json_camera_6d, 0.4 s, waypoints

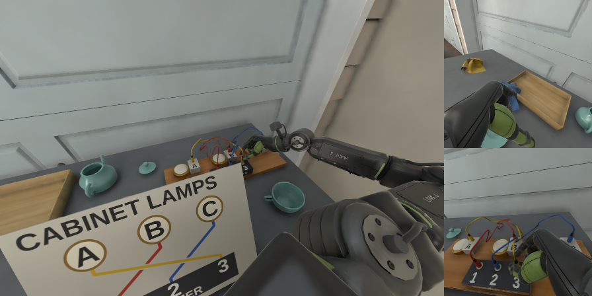R 88 29 634, -68 65 34, -21 -62 76, 7, tips 18 31 124, 16 63 125, 6 43 72, -10 41 63, -22 40 57. L -600 221 198, 14 11 98, 98 11 -15, 64, tips 15 7 124, 15 -100 125, 6 -43 74, -10 -40 66, -21 -39 59. Base. Head -40 40. Camera 522, 0 -77 -64
{"right": {"position": [0.088, 0.029, 0.634], "rotation": [-0.705, -0.437, -0.558, -0.213, -0.620, 0.755], "gripper": 0.007, "thumb": [0.018, 0.031, 0.124], "index": [0.016, 0.063, 0.125], "middle": [0.006, 0.043, 0.072], "ring": [-0.010, 0.041, 0.063], "little": [-0.022, 0.040, 0.057]}, "left": {"position": [-0.600, 0.221, 0.198], "rotation": [0.124, -0.988, 0.094, 0.982, 0.109, -0.152], "gripper": 0.064, "thumb": [0.015, 0.007, 0.124], "index": [0.015, -0.100, 0.125], "middle": [0.006, -0.043, 0.074], "ring": [-0.010, -0.040, 0.066], "little": [-0.021, -0.039, 0.059]}, "base": [0.000, 0.000, 0.000], "head": [-0.698, 0.699]}

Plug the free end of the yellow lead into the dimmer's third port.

{"right": {"position": [0.090, 0.028, 0.636], "rotation": [-0.712, -0.430, -0.555, -0.212, -0.622, 0.754], "gripper": 0.000, "thumb": [0.015, 0.036, 0.124], "index": [0.016, 0.056, 0.125], "middle": [0.006, 0.043, 0.074], "ring": [-0.010, 0.040, 0.066], "little": [-0.021, 0.039, 0.060]}, "left": {"position": [-0.600, 0.221, 0.198], "rotation": [0.121, -0.988, 0.098, 0.982, 0.106, -0.153], "gripper": 0.064, "thumb": [0.014, 0.008, 0.124], "index": [0.015, -0.101, 0.125], "middle": [0.006, -0.043, 0.074], "ring": [-0.010, -0.040, 0.066], "little": [-0.021, -0.040, 0.059]}, "base": [0.000, 0.000, 0.001], "head": [-0.698, 0.699]}
